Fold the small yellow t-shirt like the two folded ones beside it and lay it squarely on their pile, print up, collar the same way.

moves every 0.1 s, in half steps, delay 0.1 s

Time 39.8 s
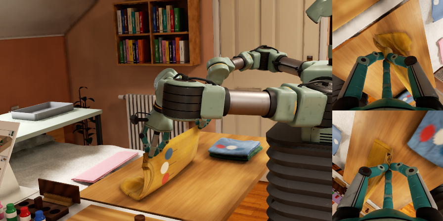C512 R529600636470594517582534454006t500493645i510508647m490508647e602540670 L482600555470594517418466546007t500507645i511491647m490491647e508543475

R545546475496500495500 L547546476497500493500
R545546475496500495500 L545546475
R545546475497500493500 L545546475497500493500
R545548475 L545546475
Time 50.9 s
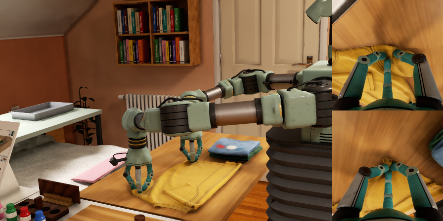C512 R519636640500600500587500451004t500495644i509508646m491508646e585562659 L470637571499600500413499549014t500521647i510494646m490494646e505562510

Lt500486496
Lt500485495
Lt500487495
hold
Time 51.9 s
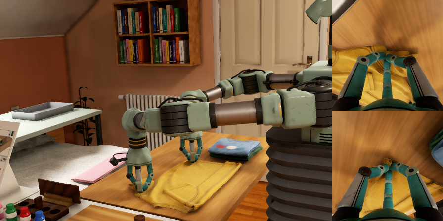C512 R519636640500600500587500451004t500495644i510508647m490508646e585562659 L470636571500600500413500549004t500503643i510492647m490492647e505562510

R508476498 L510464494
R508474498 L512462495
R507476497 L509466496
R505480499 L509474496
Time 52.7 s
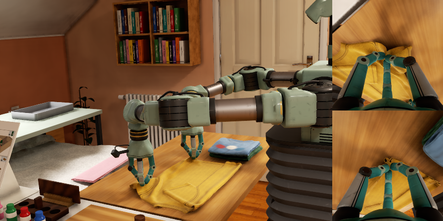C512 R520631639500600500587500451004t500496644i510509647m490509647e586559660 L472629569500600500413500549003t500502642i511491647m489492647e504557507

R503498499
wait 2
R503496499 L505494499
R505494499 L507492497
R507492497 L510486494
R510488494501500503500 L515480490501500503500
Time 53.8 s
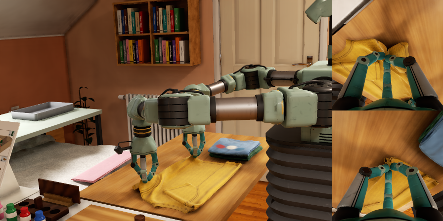C512 R522630638498600501587502451004t500496644i510509647m490509647e588558661 L475625568498600501413498549003t500502642i511491647m489492647e504555503

R521486489503500507500 L538480479503500507500
R522488487 L541484478503500507500
R523490488503500507500 L544488477503500507500
R526492488 L544488477504500505500
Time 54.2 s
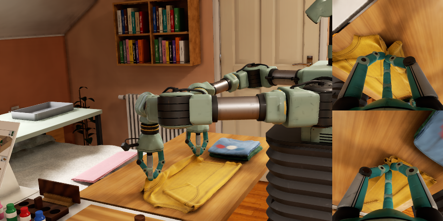C512 R524628636495600503587505451004t500496644i510509647m490509647e590557663 L481623564495600503413494549003t500502642i511491647m489492647e504553497

R526496488503500507500 L544492477504500505500
R524498486503500507500 L544496477504500505500
R523500488503500507500 L544502477503500507500
R523504488503500507500 L542508476503500507500
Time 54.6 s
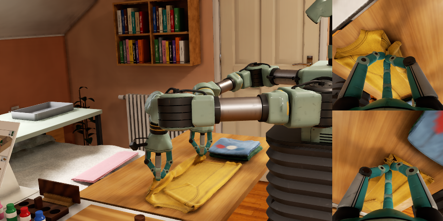C512 R528627634492600504587509451004t500496644i510509647m490509647e593556666 L487622561492600505413491549003t500502642i511491647m489492647e504553490

R523506488504500505500 L541514478503500507500
R523508488504500505500 L541518478
R521510489504500505500 L538522479502500504500
R521510489503500507500 L537524480502500504500
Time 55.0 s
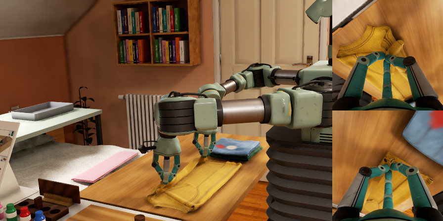C512 R531629633489599506586513451004t500496644i510509647m490509647e595557667 L493624558489599506414487549003t500501642i511491647m489492647e505554485

R518514490 L532526482504500505500
R518514490501500505500 L530528485
R514514492 L526526488502500504500
R513512494502500504500 L521524489
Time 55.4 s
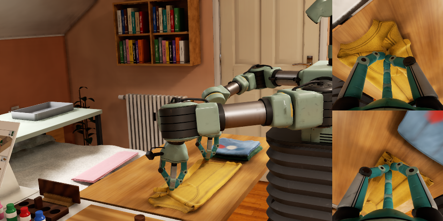C512 R533631631486599508586516451004t500496644i510509647m490509647e596559668 L498629555487599508414484549003t500501642i511491647m489492647e505557481

R509510496 L517518491501500503500
R508506498 L511512493501500503500
L508506498
hold
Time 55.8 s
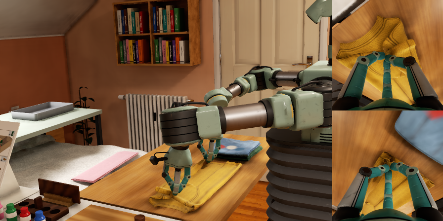C512 R534633631485599509586517452004t500496644i510509647m490509647e597560668 L500632554485599508414483549003t500501642i511491647m489492647e506559480

hold
R503498499 L503498499
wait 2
R504500498 L507500497
R505502499 L510502494
R507506497 L514506492
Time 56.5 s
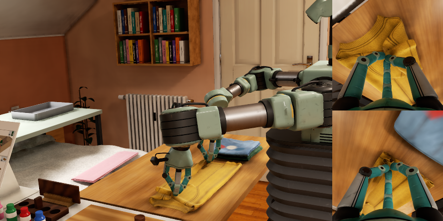C512 R534633631485598509586517452004t500496644i510509647m490509647e597560669 L500632554485598509414483548003t500501642i511491647m489492647e506560480

L514506492
R505504499 L513504494
hold
hold
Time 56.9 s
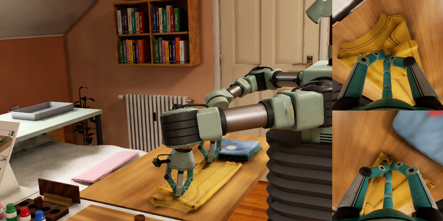C512 R535634630485598509586517452004t500496644i510509647m490509647e597561669 L502633553485598509414483549003t500501642i511491647m489492647e506560479

L503498499
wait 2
Rt500502499 Lt500501500
Rt500484504i505500500m495500500 Lt500519505i504500499m496500499
Rt500482504i506500500m494500500 Lt500522505i505500499m495500499
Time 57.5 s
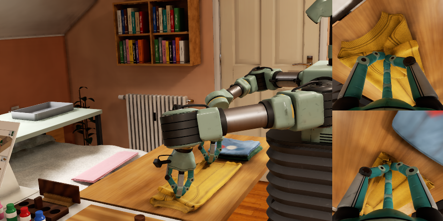C512 R535634630485598509586517452005t500496644i510509647m490508647e597561669 L502634552485598509414483548004t500502642i511492647m489492647e506561479

Rt500482503 Lt500518505
Rt500496500i502500500m498501500 Lt500503501m498499501
Rt500503499 Lt500496500i500500501
Ri499500500m501500500 Lt500495499
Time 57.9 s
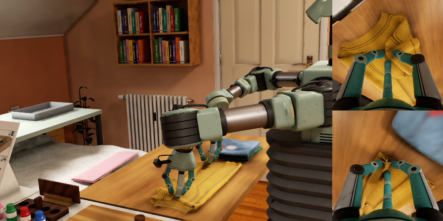C512 R535634630485599509586517452021t500480647i515508647m485509647e597561669 L502634552485598509414483548020t500519647i515492646m485491647e506561479

R503494499t500502499i497499499m502499499 L503496499
R504490498t500504498i493497497m507496497 L504492498
R508482495t500506498i491495496m509495496 L507482497
R511472493t500505498i494496497m507496497 L507472497
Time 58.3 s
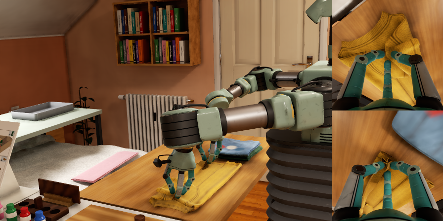C512 R535634630485599509586517452013t500484646i512507645m488507645e597561669 L502633552485598509414483548018t500517647i515492647m485491647e506561479

R514462492498502499500t500502499i497498499m503498499 L508460498498502499500
R517452491498506499500t500500501i500500501m500500501 L508452502499506497500
R518446490498508496500t500498501i502501501m498501501 L507446509498508496500
R519444488497510493500i502501501m498501501 L507444516498510496500
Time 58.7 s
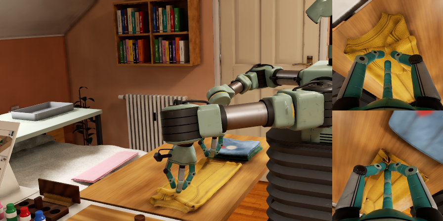C512 R537628629486599508585517450005t500487645i508504644m492504644e598558669 L503628552486599508415483550018t500517647i515492647m485491647e506558478

R517446487497510493500i502501501m498501501 L506444522496510495500e495460525
R516450489496510495500t500497501i506504502m494504502 L506448525496510495500
R512458491498508496500t500498501 L506458522
R509468493 L504468516498504496500
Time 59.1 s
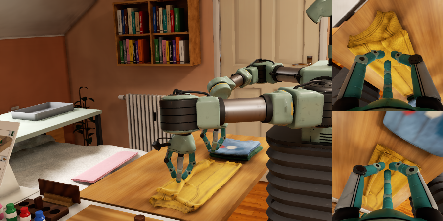C512 R540620627489599507583513446012t500484646i511507646m489507646e598553669 L504620555489599507417486555018t500517647i515492647m485491647e506552481

L503480511
hold
L501494503500502500500
R503496499
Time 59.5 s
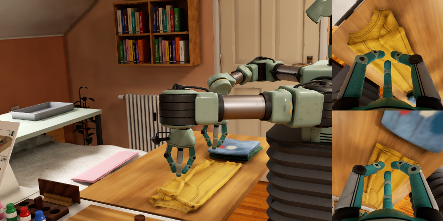C512 R540618627490599507582512444018t500483646i515509647m485509647e598551669 L504617557490599507418488556018t500517647i515492647m485491647e505549483

hold
L503498499
Lt500502500i499500500
Lt500511500i496502500m505503500
Lt500515502
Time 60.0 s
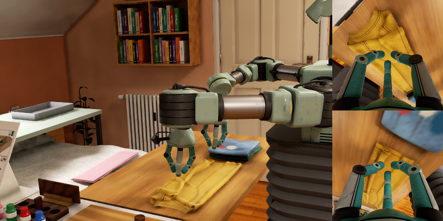C512 R540617627490599507582512444018t500483646i515509647m485509647e598551669 L504617557490599507418488556018t500518647i514492647m485491647e505549483

Lt500516502
Lt500517501m502501499
Lt500516500
Lt500516499
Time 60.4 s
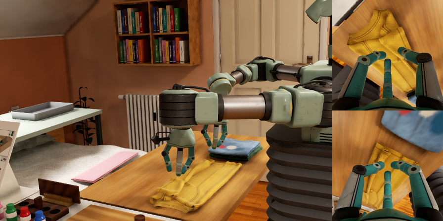C512 R540617627490599507582512444018t500483646i515509647m485509647e598551669 L504617557490599507418488556026t500538649i511494647m490494647e505549483

Lt500516498
Lt500512498
Lt500508499
hold
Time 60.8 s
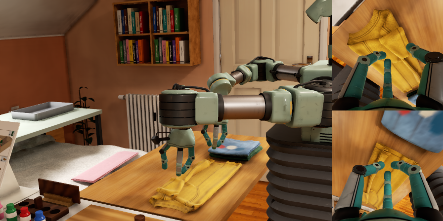C512 R540617627490599507582512444018t500483646i515509647m485509647e598551669 L504617557490599507418488556038t500557647i511494647m490494646e505549483

hold
Rt500488500i495497500m504497500
Rt500486501
Rt500484502
Rt500482502i498499500m502499500
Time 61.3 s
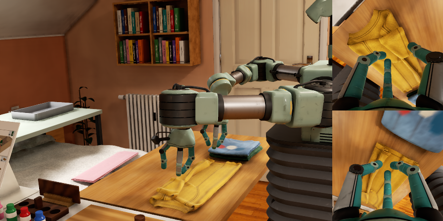C512 R540617627490599507582512444020t500472647i511507647m488507647e598551669 L504617557490599507418488556039t500558647i511494647m490494646e505549483

Rt500482501
Rt500483500
Rt500484498
Rt500488498
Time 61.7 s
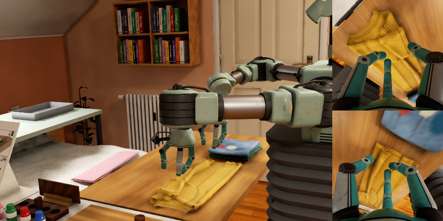C512 R540617627490599507582512444031t500454649i510506647m489506647e598551669 L504617557490599507418488556039t500558647i511494647m490494646e505549483

hold
hold
R504498498500502500500 L502496501
R505498496500504500500 L502496504500502500500
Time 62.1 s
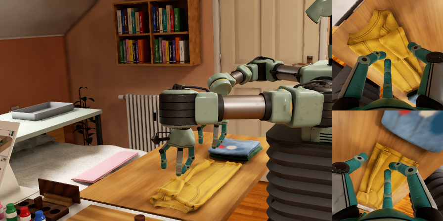C512 R540617627490599507582512444039t500442647i510506647m489506647e598551669 L504617557490599507418488556039t500558647i511494647m490494646e505549483

R507498492500508500500 L501496510500506500500
R510498492498512499500 L501496517500510500500
R513498489498516499500 L502496524498516499500
R517498487497520501500 L502496532498520499500
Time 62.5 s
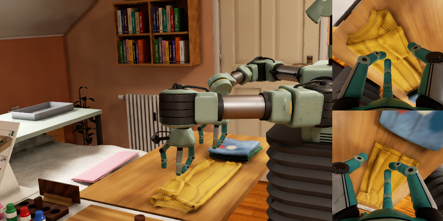C512 R541617626490599507580512441039t500442647i510506647m489506647e598551669 L504617559490599507420488559039t500558647i511494647m490494646e505549485

R520498482497526501500 L503496539497526498500
R522496478496530500500 L503496546497530498500
R524496475496536500500 L503496553497534498500
R527496474494538499500 L505496559497538498500
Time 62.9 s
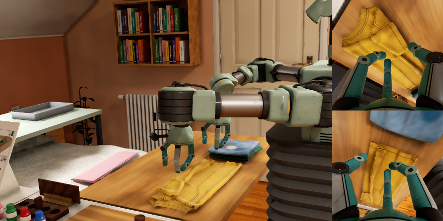C512 R543618624491599507572511432039t500442647i510506647m489506647e598552669 L504617564492599507427490568039t500558647i511494647m490494646e504548490

R528498472496542500500 L507496562497540498500
R528498472494544499500 L509496563497542498500
R525498473494544499500 L511496564497542498500
R524498475494544499500 L513498564497542498500
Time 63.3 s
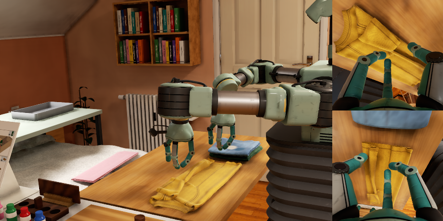C512 R548617619493600506554508416039t500442647i510506647m489506647e597555669 L505616574495600506445493583039t500558647i511494647m490494646e504547503

R521498476496544500500 L516498563497542498500
R520498477496544500500 L519498562497542498500
R518498478496544500500 L522496562497542498500
R515498479494544499500 L523496563497542498500
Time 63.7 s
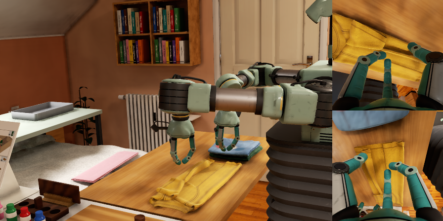C512 R550618616495600504535506407039t500442647i510506647m489506647e597557668 L507617583497600505462495592039t500558647i511494647m490494646e505546511

R514498480496544500500 L526498562497542498500
R511498481496542500500 L529500561497544498500
R511500481497542501500 L531502562497544498500
R511502481497542501500 L531502562498544499500
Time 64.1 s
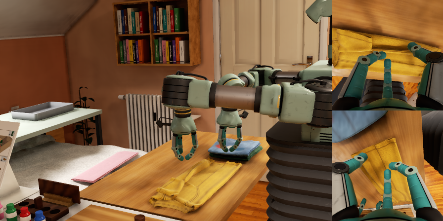C512 R553617613496600503512503401039t500442647i510506647m489506647e596560668 L510617593500600503484497599039t500558647i511494647m490494646e507546522

R511504481499542502500 L532504563498544499500
R510506483499542502500 L533506562498544499500
R507508483499542502500 L533508562498544499500
R506510485496544502500 L533510562498544499500
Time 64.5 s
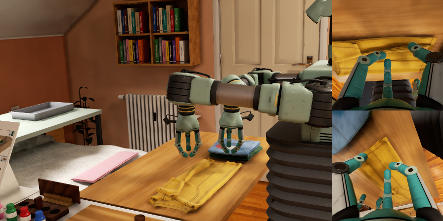C512 R554619610496600503487502401039t500442647i510506647m489506647e595564666 L515618604501600501511499599039t500558647i511494647m490494646e512546535

R504512486496544502500 L533512562498544499500
R504514489496542502500 L534514560498542499500
R502518489499536502500 L533520554498536499500
R502524492500528500500 L530526548498530499500
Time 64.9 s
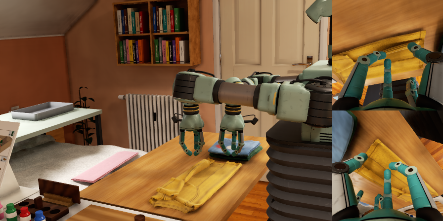C512 R555621608495600502464500407039t500442647i510506647m489506647e594568666 L521620614502600499534500594039t500558647i511494647m490494646e518547546

R500530493500520500500 L526534539500522500500
R499536495500514500500 L523540532500518500500
R498534496500510500500 L520538526502514501500
R499530497500508500500 L516534521502510501500
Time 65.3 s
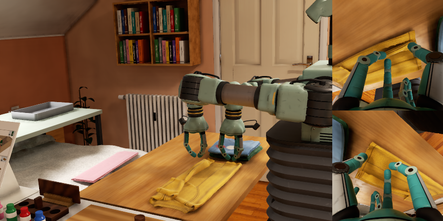C512 R555625608496600502455500411039t500442647i510506647m489506647e594572665 L524625620502600498544501590039t500558647i511494647m490494646e521550551

R501522498500506500500 L512524514502506501500
R501514498 L509516508500504500500
L505508503
hold
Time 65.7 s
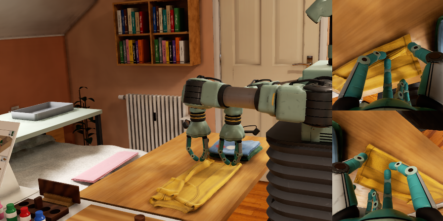C512 R554630608496600502451500413039t500442647i510506647m489506647e595575664 L526630623502600498549500587039t500558647i511494647m490494646e524554555

hold
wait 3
R499498497
R499498495 L501498494
hold
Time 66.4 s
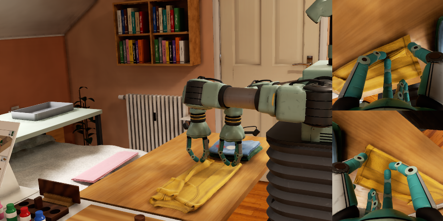C512 R554630608496600502451500413039t500442647i510506647m489506647e595575664 L526630623502600498549501587039t500558647i511494647m490494646e524554555

hold
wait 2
R501500498 L499500497
R500504496 L500504496
R500514496 L499512495
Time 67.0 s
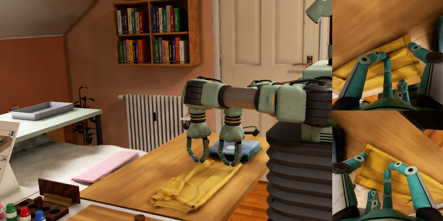C512 R554630607496600502451500413039t500442647i510506647m489506647e595576664 L526630623502600498549501587039t500558647i511494647m490494646e524555555

R499522495 L500520493
R499526495 L500526493
R499528495 L499528495
R500522496 L500524496
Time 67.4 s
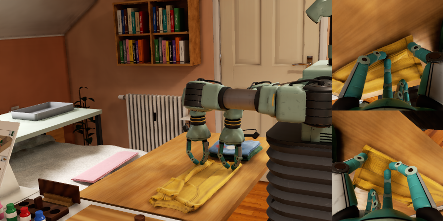C512 R554634607496600502451500413039t500442647i510506647m489506647e595578663 L526634622502600498549501587039t500558647i511494647m490494646e524557555

R502516497 L500516496
R501508498 L502508497
hold
hold
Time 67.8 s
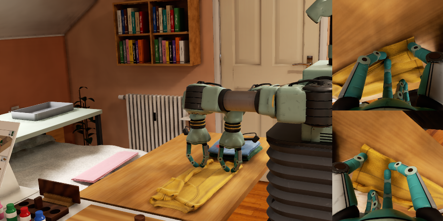C512 R554636607496600502451500413038t500442647i509505646m489506647e595579663 L526636622502600498549500587038t500558647i510494647m490494646e524558555

hold
Rt500504500
Rt500520500
hold
Rt500519500
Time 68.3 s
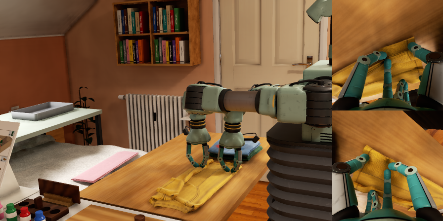C512 R554636607496600502451500413029t500455647i509505646m489506647e595579663 L526636622502600499549500587038t500558647i510495647m490495646e524558555

Rt500511500
hold
hold
hold
hold
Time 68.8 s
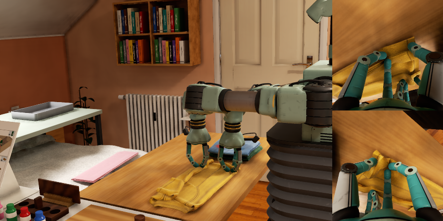C512 R554636607496600503451500413023t500465647i509506646m490506647e595579663 L526636622502600499549500587038t500558647i510495647m490495646e524558555

hold
Lt500479500
Lt500487503
Lt500488503
Lt500489503
Lt500486501
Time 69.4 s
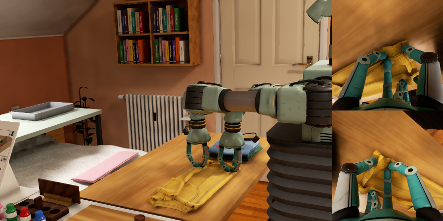C512 R554636607496600503451500413023t500465647i509506646m490506647e595579663 L526636622502600499549500587030t500545649i510494647m490494646e524558555

Lt500484500
Lt500483499
Lt500483498
Lt500484498
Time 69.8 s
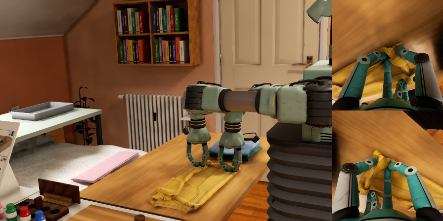C512 R554636607496600503451500413023t500465647i509506646m490506647e595579663 L526636623503600500549499587021t500532650i510494647m490494646e523558555

Lt500484497
Lt500484496
Lt500484495
hold
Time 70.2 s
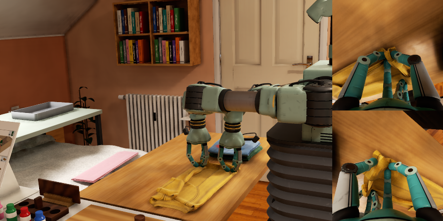C512 R554636607496600503451500413022t500465647i509506646m490506647e595579663 L526636623502600499549500587010t500516648i510493647m490494646e524558555

hold
L499506495500500500500
Rt500512500
Rt500508503
Rt500509502
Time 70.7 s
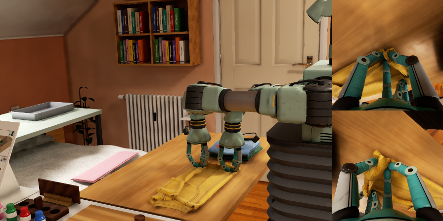C512 R554636607496600503451500413021t500467647i509506646m490506647e595579663 L526636623502600499549500587009t500512648i510491647m491491646e524558555

Rt500511500
Rt500514498
Rt500515497
Rt500515496
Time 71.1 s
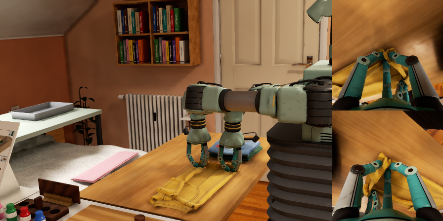C512 R554636607496600503451500413011t500482648i509506646m490506647e595579663 L526636623502600499549500587009t500512648i510491647m491491646e524558555

Rt500514496
hold
R500504496
hold
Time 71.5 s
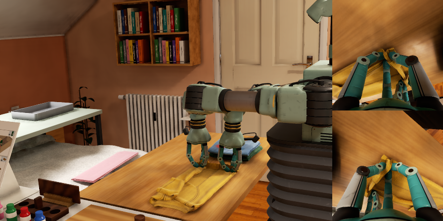C512 R554636607496600503451500413009t500489647i509509647m490509647e595579663 L526636623502600499549500587009t500512648i510491647m491491646e524558555

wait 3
R500502496 L499502495
R500498496 L499500495
R500490496 L499492495
R500480496 L498482492
R500468493 L498470492
R498458492 L497458489
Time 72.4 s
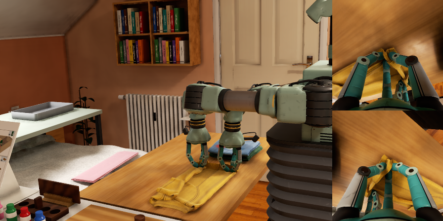C512 R553635607496600502451500413009t500490647i509509647m490509647e594578663 L526635622502600499549500587010t500511647i510491647m490491647e523557554

R496450486 L498448487
R493444484 L494442483
R490438478 L492438479
R487436471 L487438471
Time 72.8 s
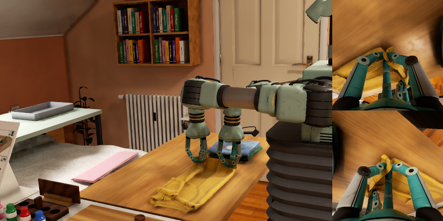C512 R553628605495600502451500413009t500490647i509509647m490509647e592575663 L525629621502600499549500587010t500511647i511491648m490490647e522553553

R483436466 L484436465
R481440461 L481438461
R480444460 L479442457
R477446456 L480446456
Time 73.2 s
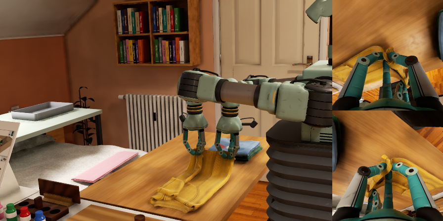C512 R550619601496600502451500413009t500490647i509509647m490509647e587569660 L523619616502600499549500587010t500511647i511491648m490490647e519546548

R476450453 L477450452
R474452450 L476452451
R474458445 L473458447
R471462443 L471462443
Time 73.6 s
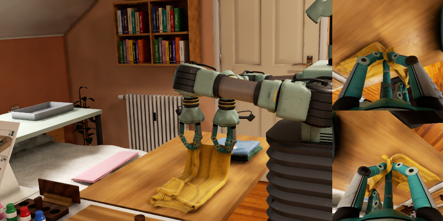C512 R547611594496600502451500413009t500490647i509509647m490509647e581563654 L519612610502600499549500587010t500511647i511491648m490490647e516540541

R471468443 L470468440
R469474442 L470474440
R470478440 L468478439
R469482438 L468482439
